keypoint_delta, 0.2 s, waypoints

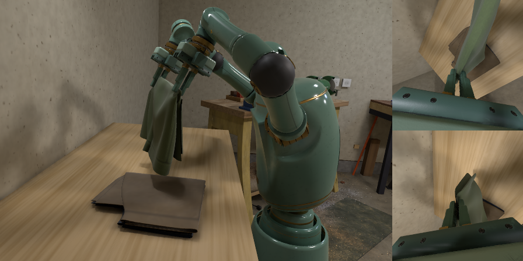R -139 116 1010, -42 88 -20, 81 47 35, 8. L -44 102 800, -42 88 -20, 81 47 36, 10. Base. Camera 1231, 1 27 96, 100 -6 0

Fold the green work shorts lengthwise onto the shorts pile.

R500499502504502501497498498 L500499502497497497505501501 B499507508
